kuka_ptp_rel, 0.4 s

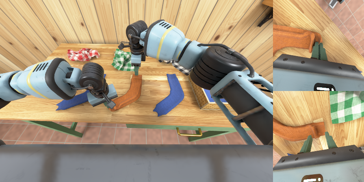R joints 117 0 -85 51 -96 92 -33, 620 -2 871, 0 0 -100, 99 -10 0, 44. L joints 109 40 -88 122 -100 89 -71, 413 143 822, 0 -1 -100, -46 89 -1, 3. Torso joints 359. Base. Head 0 55. Camera 203 0 1249, 57 0 -82, 0 -100 0

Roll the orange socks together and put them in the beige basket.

L: PTP_REL {A1 3.13, A2 -9.35, A3 -1.73, A4 -8.93, A5 6.35, A6 9.84, A7 0.99}
L: GRIP(5.2)
